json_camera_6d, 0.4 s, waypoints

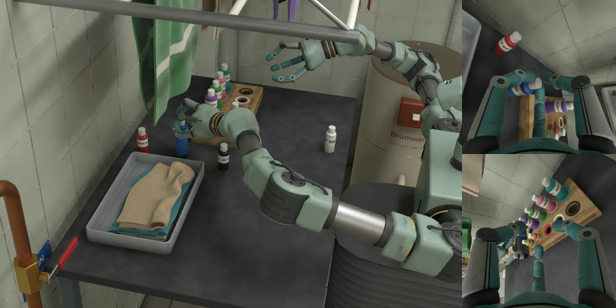R 127 -252 1884, -93 31 19, 37 76 54, 51, tips 0 -33 147, 29 16 147, -29 17 147. L -132 -93 1718, -66 -12 74, -21 -91 -34, 17, tips 0 16 143, 15 -7 145, -15 -7 145. Base. Camera 1027, 3 -82 -57
{"right": {"position": [0.127, -0.252, 1.884], "rotation": [-0.022, -0.569, 0.822, 0.365, 0.761, 0.536], "gripper": 0.051, "thumb": [0.000, -0.033, 0.147], "index": [0.029, 0.016, 0.147], "middle": [-0.029, 0.017, 0.147]}, "left": {"position": [-0.132, -0.093, 1.718], "rotation": [-0.720, 0.385, -0.578, -0.213, -0.915, -0.344], "gripper": 0.017, "thumb": [0.000, 0.016, 0.143], "index": [0.015, -0.007, 0.145], "middle": [-0.015, -0.007, 0.145]}, "base": [0.000, 0.000, 0.000]}

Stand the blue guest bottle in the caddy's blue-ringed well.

{"right": {"position": [0.127, -0.252, 1.884], "rotation": [-0.022, -0.569, 0.822, 0.365, 0.761, 0.536], "gripper": 0.051, "thumb": [0.000, -0.034, 0.147], "index": [0.029, 0.017, 0.147], "middle": [-0.029, 0.017, 0.147]}, "left": {"position": [-0.131, -0.093, 1.718], "rotation": [-0.720, 0.385, -0.578, -0.213, -0.915, -0.344], "gripper": 0.022, "thumb": [0.000, 0.016, 0.147], "index": [0.018, -0.010, 0.146], "middle": [-0.017, -0.010, 0.146]}, "base": [0.000, 0.000, 0.000]}
